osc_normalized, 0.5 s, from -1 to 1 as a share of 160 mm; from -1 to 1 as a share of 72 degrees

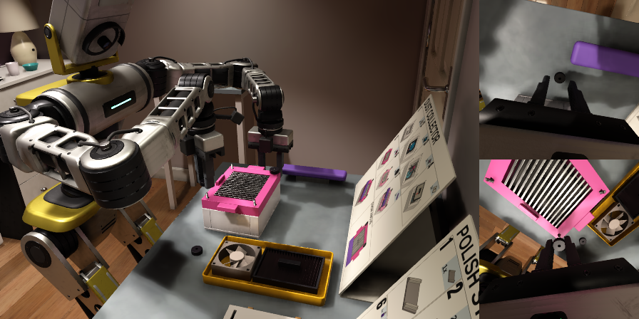R 325 -25 928, 0 1 -100, 82 -57 0, 22. L 403 209 844, 0 0 -100, 100 -2 0, 37. Base. Camera 710 -734 1351, -35 83 -43, 93 36 -6

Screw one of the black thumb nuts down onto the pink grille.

[-0.001, 0.002, -0.030, 0.000, 0.000, 0.000, 0.68, 0.002, 0.002, -0.075, 0.000, 0.000, 0.000, 0.33, 0.000, 0.000, 0.000]
